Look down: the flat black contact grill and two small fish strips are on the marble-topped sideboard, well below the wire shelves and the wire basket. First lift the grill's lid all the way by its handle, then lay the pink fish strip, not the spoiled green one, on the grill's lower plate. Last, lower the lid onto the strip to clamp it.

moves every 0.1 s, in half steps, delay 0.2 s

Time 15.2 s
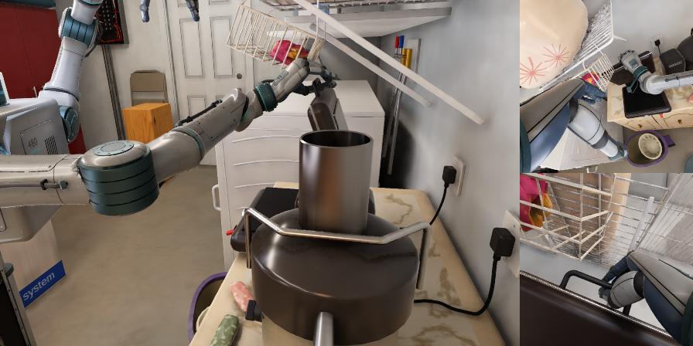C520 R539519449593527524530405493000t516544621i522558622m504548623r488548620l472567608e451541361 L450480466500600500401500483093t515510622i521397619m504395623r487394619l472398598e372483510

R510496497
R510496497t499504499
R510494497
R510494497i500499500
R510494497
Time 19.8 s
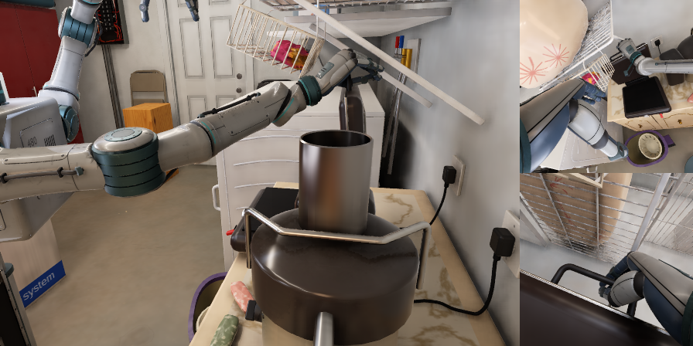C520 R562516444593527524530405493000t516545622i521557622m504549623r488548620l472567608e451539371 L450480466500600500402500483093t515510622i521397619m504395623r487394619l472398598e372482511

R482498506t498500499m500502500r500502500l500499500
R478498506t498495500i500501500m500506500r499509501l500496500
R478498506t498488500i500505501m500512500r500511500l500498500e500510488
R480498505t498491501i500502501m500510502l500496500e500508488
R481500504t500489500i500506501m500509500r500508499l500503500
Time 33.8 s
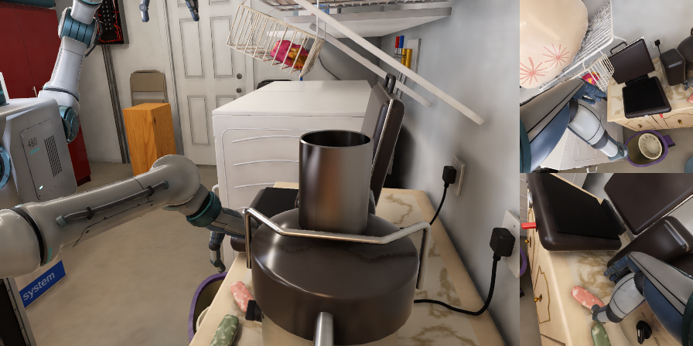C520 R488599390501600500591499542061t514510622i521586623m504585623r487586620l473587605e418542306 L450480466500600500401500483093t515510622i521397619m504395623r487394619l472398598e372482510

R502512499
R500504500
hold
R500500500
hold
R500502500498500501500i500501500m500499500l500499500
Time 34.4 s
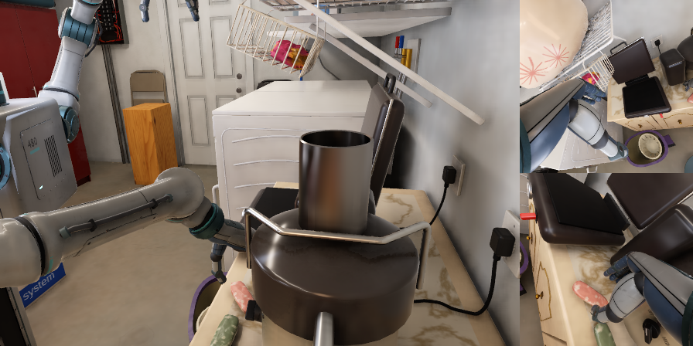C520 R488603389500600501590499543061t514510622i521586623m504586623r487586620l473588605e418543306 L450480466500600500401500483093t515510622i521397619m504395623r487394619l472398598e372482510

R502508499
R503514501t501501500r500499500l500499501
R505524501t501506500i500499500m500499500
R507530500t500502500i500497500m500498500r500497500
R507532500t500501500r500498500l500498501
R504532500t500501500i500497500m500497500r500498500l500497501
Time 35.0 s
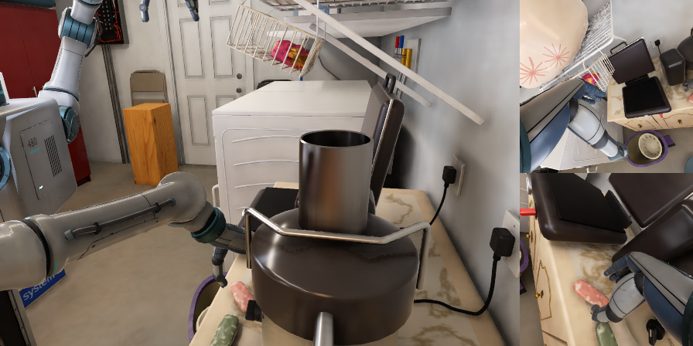C520 R489606389500600500590500543060t515511622i521586623m504585623r488586620l473586605e419544307 L450480466500600500401500483093t515510622i521397619m504395623r487394619l472398598e372482510

R500530500i500501500m500499500
R498526501t500499500i500501500m500498500
R500522500t500501500r500499500
R500518500t500499500i500501500
R501512502t500502500r500499500
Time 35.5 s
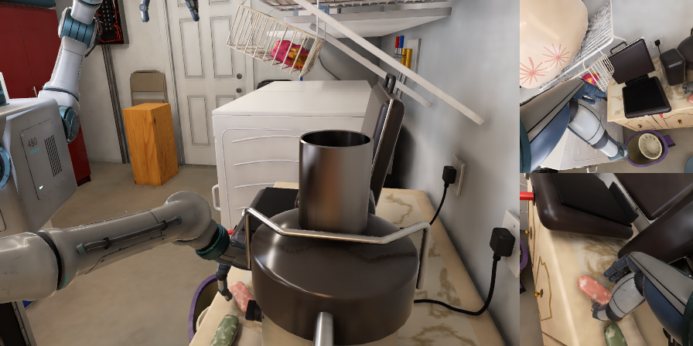C520 R490615390500600500590500543055t515513622i521584623m504582623r488583620l473583606e421546308 L450480466500600500401500483093t515510622i521397619m504395623r487394619l472398598e372482510

R501506502t500506499i500498500m500498499
Rt501512498i500494500m500497499
R500506500t501513498m500497499
Rt501510499i500496500m500497500r500495500l500496501
Ri500497500l500495501
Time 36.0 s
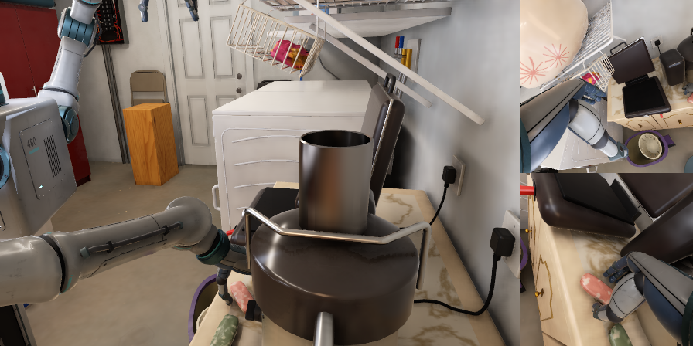C520 R490617390500600500590500543050t515516621i521582623m504580622r488582620l473583606e421546308 L449480466500600500401500483093t515510622i521397619m504395623r487394619l472398598e372482510

Rt500503500m500497500r500495500
Rt500503500i500497500m500497500r500497500l500497501
Rt500506499i500495499m500493500r500494500l499495501
Rt500507499i500494499m500493500r500494500l500494501
Rt500506499i500495500m500493500r500495500l500495500
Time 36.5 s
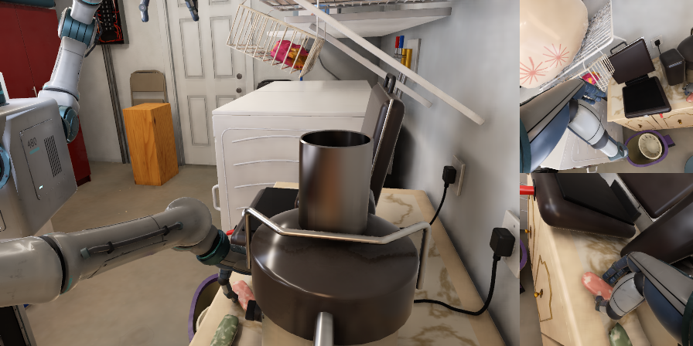C520 R490617390500600500590500543036t516526620i521577623m504577622r488576620l473578607e421546308 L450480466500600500402500483093t515510622i521397619m504395623r487394619l472398598e372482510

Rt500505499i500496500m500494500r500496500l500496500
Ri500496500m500495500r500497500l500497500
R499502498t501505499i500495499m500496500r500496500l500496500
R499500498t501506499m500496499
Rm500496499r500497500l500497500
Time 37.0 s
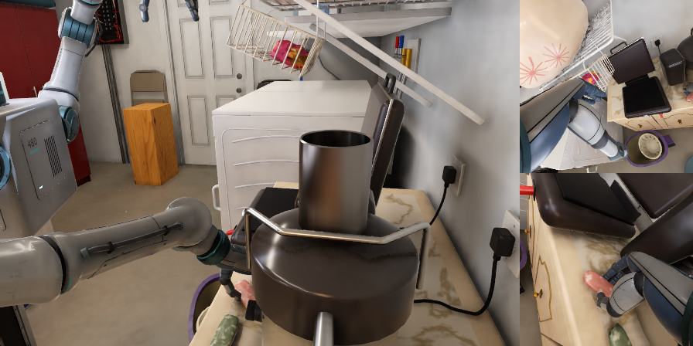C520 R490617390501600500590499543024t515532620i521571623m504570622r488569620l473571608e421546308 L450480466500600500402500483093t515510622i521397619m504395623r487394619l472398598e372482510

hold
Rt500507498i500496500m500497500r500497499
hold
Rt500508498i500495500
Rm500496499r500499500l500499500
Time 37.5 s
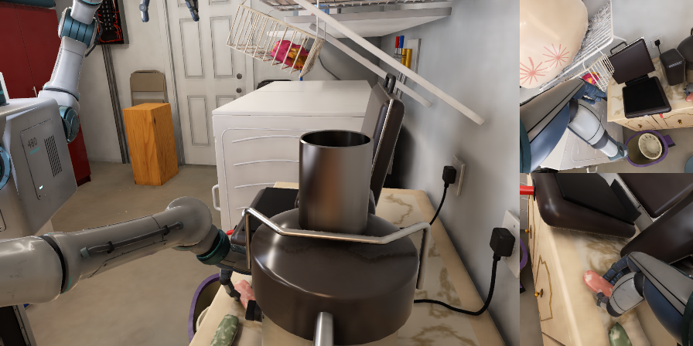C520 R490617390500600500590500543022t516532620i521570623m504568622r488566620l473566608e421546308 L450480466500600500401500483093t515510622i521397619m504395623r487394619l472398598e372482510

Rt500509497i500494499l500498500
hold
R500500500
R500496500
R499488498
R498478501
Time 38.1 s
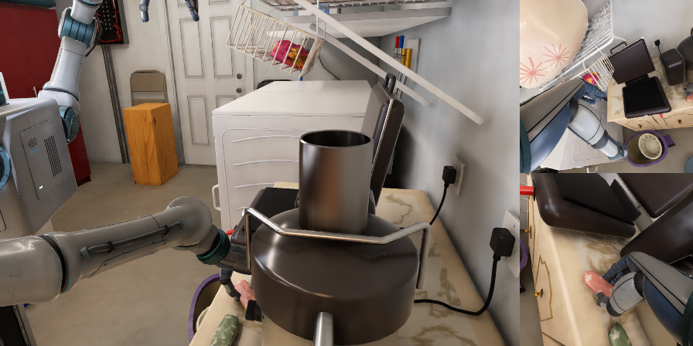C520 R490617390500600500590500543022t516532621i521569623m504568623r487566620l473565608e421546308 L450480466500600500401500483093t515510622i521397619m504395623r487394619l472398598e372482510

R498468504e496496498
R501458509e499494498
R505450516e506488503
R508442525e515486510
R513440534
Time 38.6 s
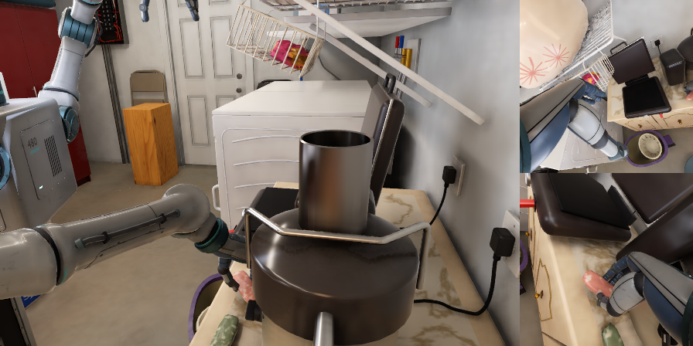C520 R490610391500600500590500543022t516532621i521569623m504567623r487566620l473564608e421545308 L450480466500600500401500483093t515510622i521397619m504395623r487394619l472398598e372482510

R520438546
R524438558t500510497m501496499
R529450566
R532460571
R536466574
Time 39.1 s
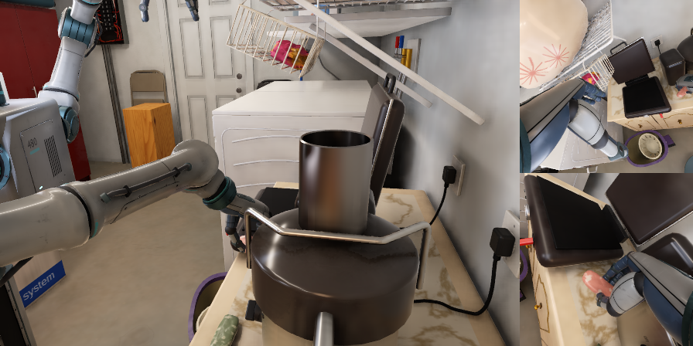C520 R494593401500600500590500543022t516532621i521569623m504567623r487566620l473564608e429540315 L450480466500600500401500483093t515510622i521397619m504395623r487394619l472398598e372483510

R537472576
R539480579e543498570
R539488579
R541496578
R542502580
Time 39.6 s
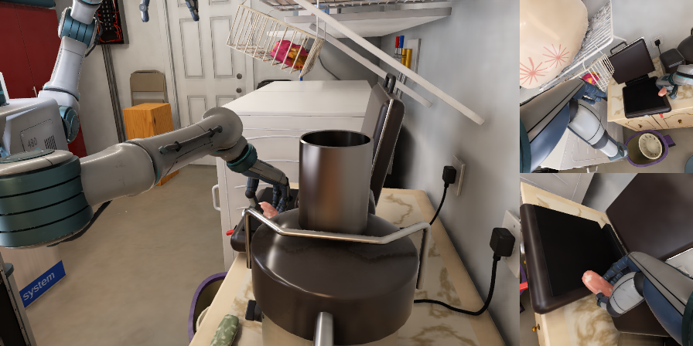C520 R504584422499600500590501543022t516532621i521569623m504567623r487566620l473564608e442536333 L450480466500600500401500483093t515510622i521397619m504395623r487394619l472398598e372482510

R544508576
R545514573
R541522566
R534526559
R528530548
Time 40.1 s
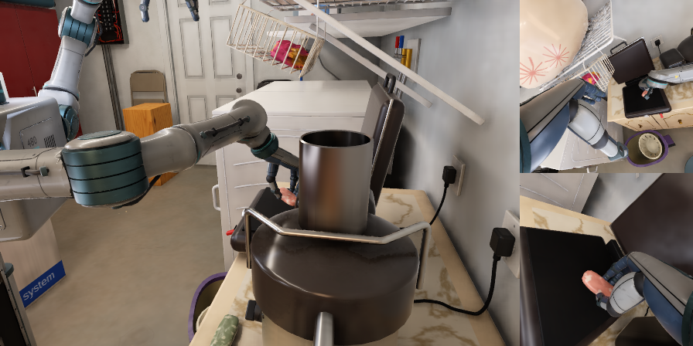C520 R515585444499600500590501543022t516532621i521569623m504567623r487566620l473564608e450536357 L450480466500600500402500483093t515510622i521397619m504395623r487394619l472398598e372482511

R521530536
R515530521501500497500
R510528510
R506522506
R504514502
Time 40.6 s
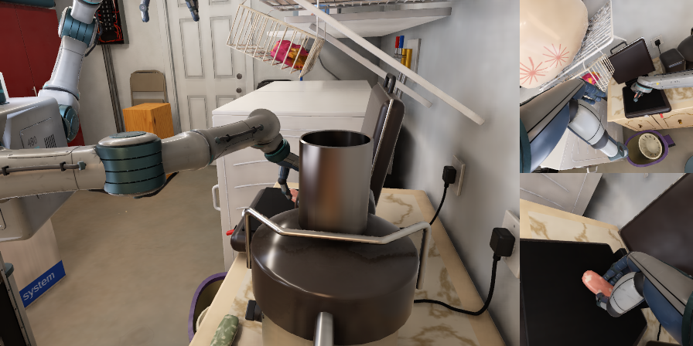C520 R522593456499600500590501543022t516532621i521569623m504567623r487566620l473564608e450541373 L450480466500600500402500483093t515510622i521397619m504395623r487394619l472398598e372482511

hold
hold
Rt500511496
R499502498
R499504498
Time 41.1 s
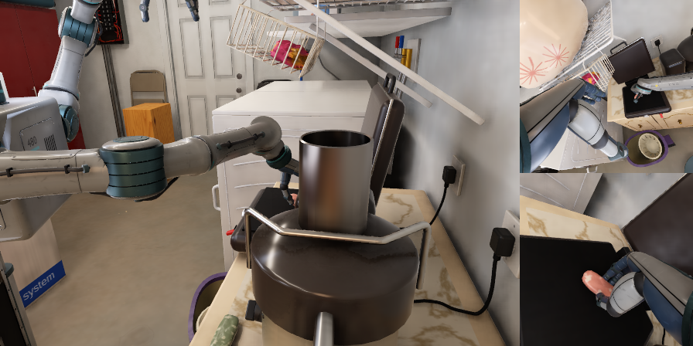C520 R523596457500600500590500543022t516532621i521569623m504567623r487566620l473564608e450542375 L450480466500600500401500483093t515510622i521397619m504395623r487394619l472398598e372482511

R501506497
R502508499
R502508499
R500506500
R499504498
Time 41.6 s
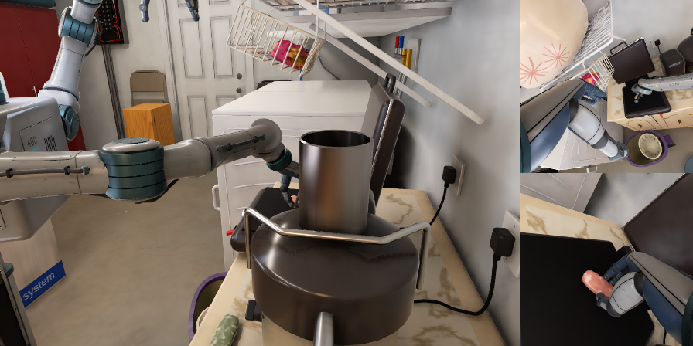C520 R523598457500600500590500543022t516532621i521569623m504567623r487566620l473564608e450543375 L450480466500600500401500483093t515510622i521397619m504395623r487394619l472398598e372482511

R497504499
R500504500
R500506500e499512498
R500508500
R500500500
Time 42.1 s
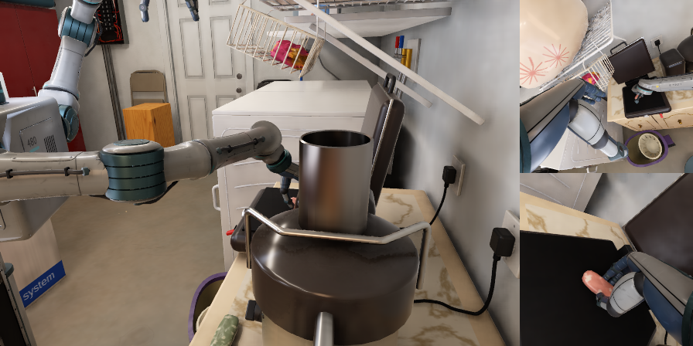C520 R523599456500600500590500543021t516532621i521569623m504567623r487566620l473564608e450544375 L450480466500600500402500483093t515510622i521397619m504395623r487394619l472398598e372482511

hold
hold
hold
hold
hold
Rt500508497i499496499
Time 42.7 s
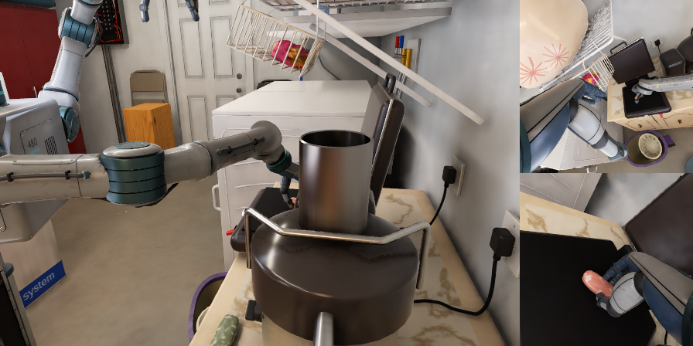C520 R523599456500600500590500543021t516532621i521569623m504568623r487566620l473564608e450545374 L450480466500600500401500483093t515510622i521397619m504395623r487394619l472398598e372483510

Rt500503499i500499500m500499500r500499500
R500500500t500499500i500501500m500501500r500501500l500501500
Rt500498500i500502500m500502500r500502500l500502500
Rm500502500r500502500l500502500
Ri500501500
Rt500497500i500503500m500504500r500504500l500504500
Ri500501500
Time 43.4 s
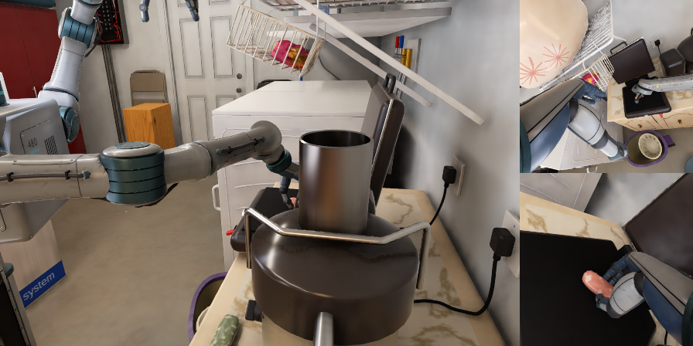C520 R523599456500600500590500543026t516530621i521571623m504569623r487568620l473566608e450545374 L450480466500600500401500483093t515510622i521397619m504395623r487394619l472398598e372483510

R498500501
Rt500498500r500503500l500503500
Rt500495501i500503500m500503500r500506500l500507500
R500498500t500494501
R502498499t500494501l499505499
